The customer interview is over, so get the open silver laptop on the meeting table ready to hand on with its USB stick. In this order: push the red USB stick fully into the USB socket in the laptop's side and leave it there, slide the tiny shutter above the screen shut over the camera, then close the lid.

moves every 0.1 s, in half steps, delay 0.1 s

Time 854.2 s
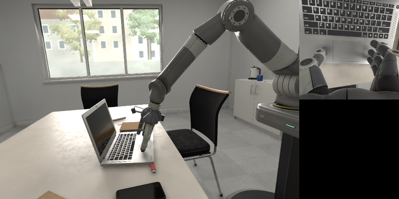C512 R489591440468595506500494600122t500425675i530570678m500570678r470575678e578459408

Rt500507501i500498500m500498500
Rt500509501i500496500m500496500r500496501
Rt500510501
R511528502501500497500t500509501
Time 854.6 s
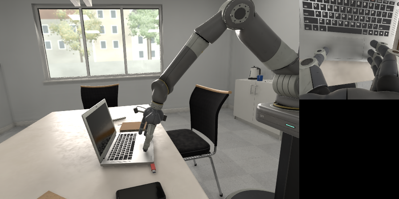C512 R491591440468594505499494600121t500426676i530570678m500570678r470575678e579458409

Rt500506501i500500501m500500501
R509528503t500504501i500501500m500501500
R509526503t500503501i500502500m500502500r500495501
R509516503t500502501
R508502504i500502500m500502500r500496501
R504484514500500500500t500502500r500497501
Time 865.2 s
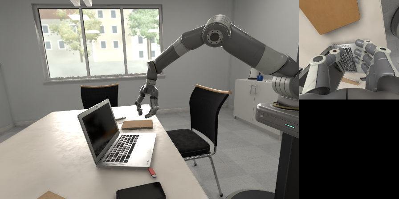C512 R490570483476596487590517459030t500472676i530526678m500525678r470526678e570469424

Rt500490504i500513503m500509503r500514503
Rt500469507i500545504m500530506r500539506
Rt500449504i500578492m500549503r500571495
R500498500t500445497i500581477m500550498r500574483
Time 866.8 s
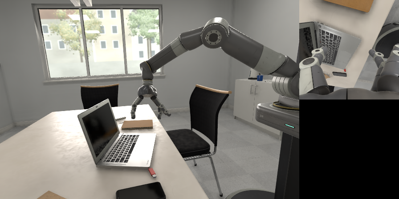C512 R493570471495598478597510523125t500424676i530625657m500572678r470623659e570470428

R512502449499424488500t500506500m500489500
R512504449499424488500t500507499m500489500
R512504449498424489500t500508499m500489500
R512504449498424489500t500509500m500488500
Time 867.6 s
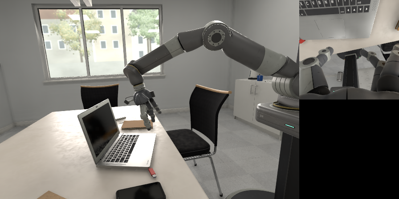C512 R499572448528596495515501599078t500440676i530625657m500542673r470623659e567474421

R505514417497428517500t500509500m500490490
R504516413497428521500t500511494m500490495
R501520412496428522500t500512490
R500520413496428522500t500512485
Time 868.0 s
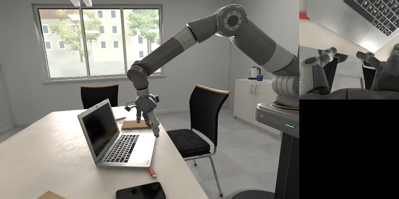C512 R499576431515599506459500591053t500452674i530625657m500529660r470623659e574463411

R499520416496428522500t500513486
R498518415494428523500t500510491m500499500
R499520416494428523500t500507496
R499522419496428522500t500505499
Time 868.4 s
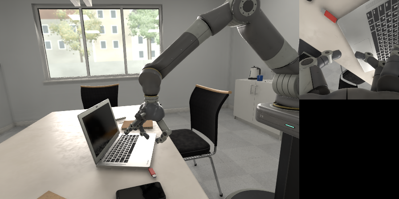C512 R499580414497600506420494560037t500466659i530625657m500526660r470623659e582455407

R498524425493428519500t500494504m500497499
R495526436494426509500t500504500m500499500r500502498
R494528448496428501500t500504500
R494526458495438496500
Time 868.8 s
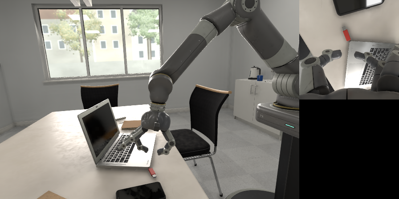C512 R498586395484599495401484500033t500468659i530625657m500525660r470623659e584453410

R493520471497454495500t500503499r500503497
R497510485498476497500
R499504496
R501500502498500501500
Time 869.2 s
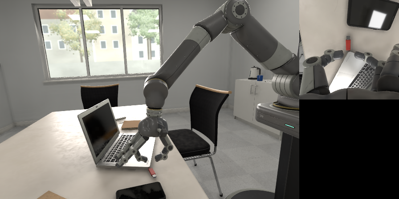C512 R497590389489599490405487471029t500473658i530625657m500525660r470623659e579458414

R499500503
hold
hold
hold
R498508501
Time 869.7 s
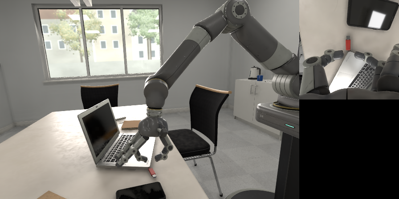C512 R497590389489599489405486472029t500473658i530625657m500525660r470623659e579458415

R497518502500498500500
R494528502500496500500
R492532503500496500500
R496530501
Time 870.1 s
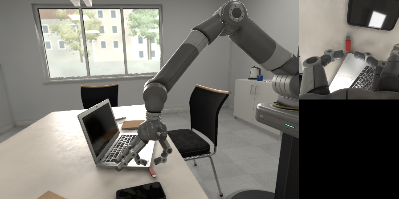C512 R496593390489599489405486470029t500473658i530625657m500525660r470623659e576460415

R500524500500498500500
R500512500
hold
R500500500
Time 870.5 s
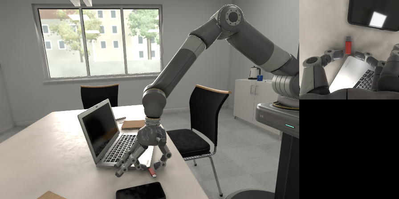C512 R495598390489599489406486469029t500473658i530625657m500525660r470622659e574464415

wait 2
R500502500
R500506500
R500506500
R500506500
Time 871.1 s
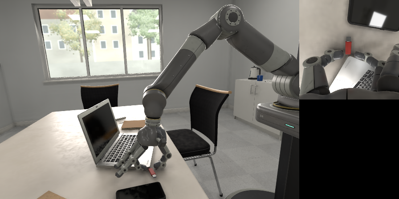C512 R495599390489599489406486469029t500473658i530625657m500525660r470622659e573464415

R500506500
R500500500
hold
Rt500500501
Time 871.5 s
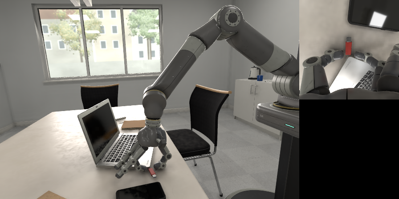C512 R495599390489599489406486469028t500473657i530625657m500525660r470622659e573464415

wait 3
Rm500499500r500502498
Rt500505500m500495500
hold
Rm500495500
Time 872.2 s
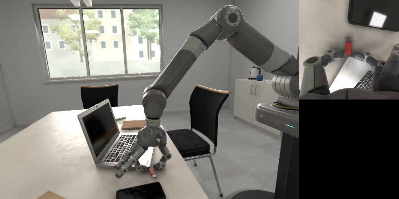C512 R495599390489599489406486469024t500475658i530625657m500522660r470622660e573464415

Rt500503500m500495500
Rt500503500m500495500
Rt500503500m500495500
Rt500504500m500495500
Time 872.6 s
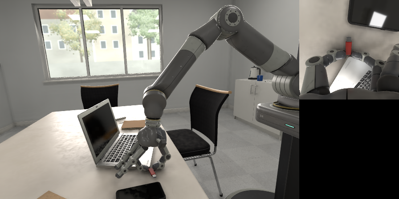C512 R495599390489599489406486469014t500479658i530625657m500516660r470621660e573464415

Rt500504500m500495500
Rt500500499m500499499
Rt500501498i500497502m500496497r500501499
Ri500494505r500497502
Rt500503499i500493506r500496504
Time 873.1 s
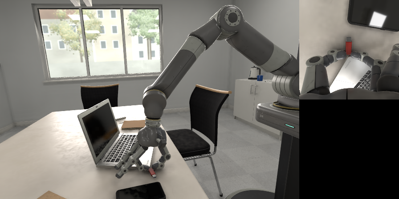C512 R495599390489599489406486469010t500480658i530623659m500514659r470621661e573464415

Ri500492506m500496499r500496503
Ri500492506
Ri500493505r500497502
R500498500i500493505r500495503
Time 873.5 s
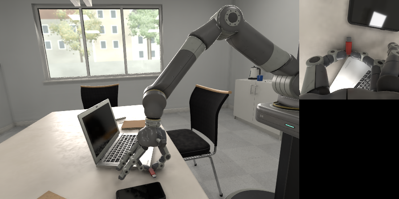C512 R495599390489599489406486469010t500481658i530614666m500514660r470615665e573464415

R500494500
R500484500i500496503r500495503
R501468502r500495503
R501460509499510506500
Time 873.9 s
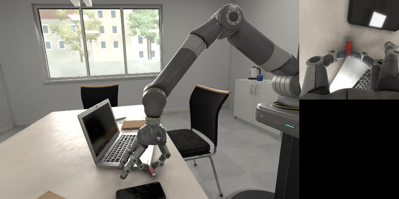C512 R495597390489599489406486469010t500481658i530608670m500514660r470609668e574463415

R505460518499528513500i500501499r500497502
R507464529499540517500
R508470533497548521500
R506476549497546521500i500499500
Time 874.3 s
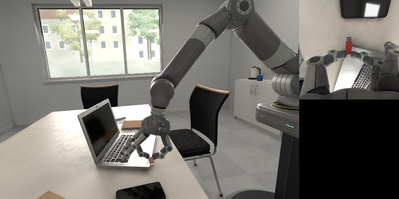C512 R496588395477597492403476491010t500481658i530608670m500514660r470606671e582455414

R506480566498536516500
R503486587499522510500i500497501
R499494609
R498500622
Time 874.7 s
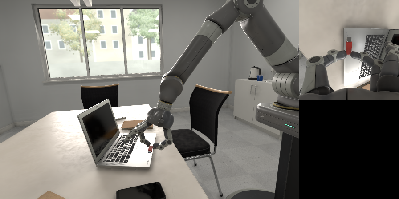C512 R497585408465594497407466514010t500481658i530606670m500514660r470606671e589448414

R497502625500500500500
R498500622
R499500621
R499502621
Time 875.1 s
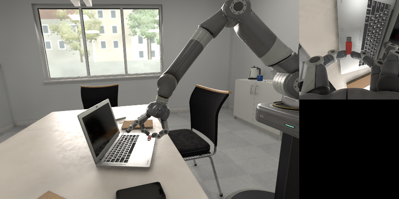C512 R496585439465594498407466514010t500481658i530605671m500514660r470606671e590449431

R496500623
R498502622
R498502622
R483504618499502498500
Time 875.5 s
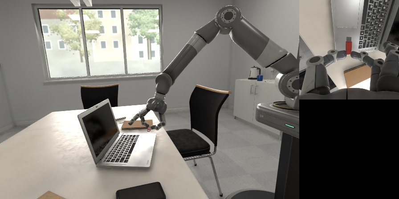C512 R496585463465594498407466514010t500481658i530605671m500514660r470606671e591453448

R457506608499500496500
R440512583500500493500
R431514551501500490500
R426512530501498487500
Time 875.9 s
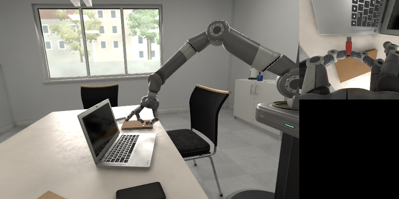C512 R486587487470595496406471515010t500481658i530605671m500514660r470606671e586465459

R430514521499498488500
R438516515499500491500
R445514511500500493500
R448512508501500494500
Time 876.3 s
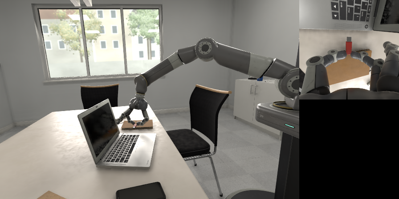C512 R472590492479598495403480514010t500481658i530605671m500514660r470606671e572484460

R456516503
R468518500
R473520496
R475522495
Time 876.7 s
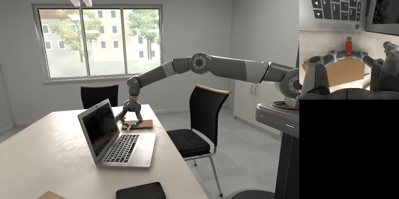C512 R463594492481598495403482514010t500481658i530605671m500514660r470606671e565501458

R478520496
R483514497500500500500
R492508498
hold
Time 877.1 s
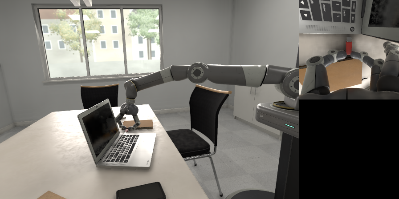C512 R459598491481598495403482514010t500481658i530605671m500514660r470606671e562512456

R498498501501500502500
hold
hold
hold
hold
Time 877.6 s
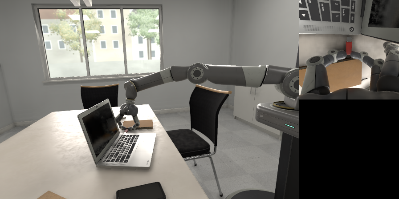C512 R459598491481598496403482514010t500481658i530605671m500514660r470606671e562513456

hold
R502502499
R503504501
R503506501
R500506500
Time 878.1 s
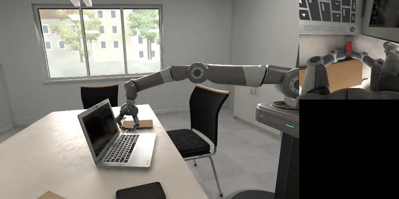C512 R459599491481598496403482514010t500481658i530605671m500514660r470606671e562512456

R500504500
R500506500
hold
R500500500
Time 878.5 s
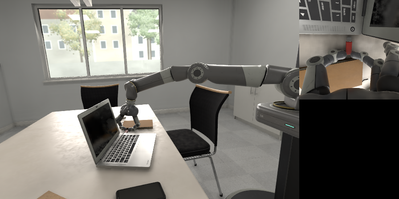C512 R459599491481598496403481514010t500481658i530605671m500514660r470606671e562513457

hold
hold
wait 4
R501498497
R501494497t500501499m500495497
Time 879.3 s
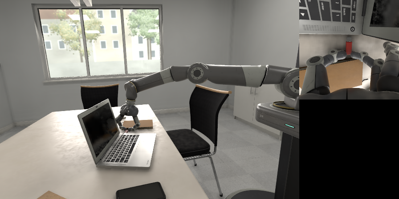C512 R459599491481598496403482514010t500481658i530605671m500514660r470606671e562513456

hold
hold
R501500497
hold
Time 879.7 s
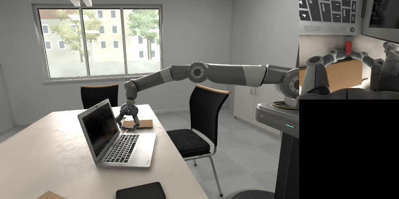C512 R459599491481598496403482514010t500480658i530605671m500514660r470606671e562512456

R499500496
hold
R499500496
hold
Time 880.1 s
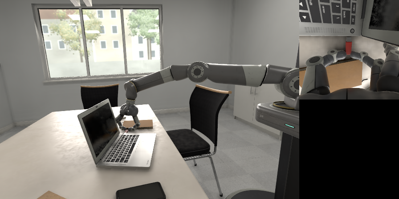C512 R459599490481598496403482514010t500480658i530605671m500514660r470606671e562511456

R501498497
R501500497
R499500496
hold
